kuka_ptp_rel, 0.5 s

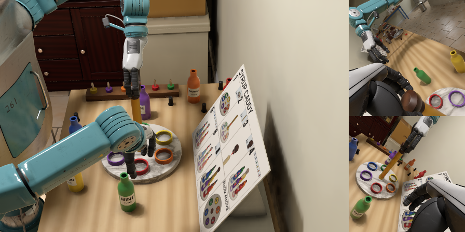R joints 92 43 -76 89 110 -71 -40, 510 -145 247, 0 0 -100, 11 99 0, 59, tips 15 10 124, 21 84 125, 4 84 125. L joints 118 52 -107 118 112 -48 -18, 416 121 258, 0 -1 -100, -24 97 -1, 39, tips 17 -19 124, 24 -74 126, 5 -73 125. Torso joints 327. Base. Camera 789 -874 1026, -20 74 -64, 97 23 -4

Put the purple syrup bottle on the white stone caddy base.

R: GRIP(59.8)
L: GRIP(66.7)
L: SET_thumb({thumb_x -0.7, thumb_y 9.4, thumb_z 0.0})
L: SET_index({index_x 0.3, index_y -9.7, index_z -1.0})
L: SET_middle({middle_x 1.0, middle_y -11.9, middle_z -0.4})
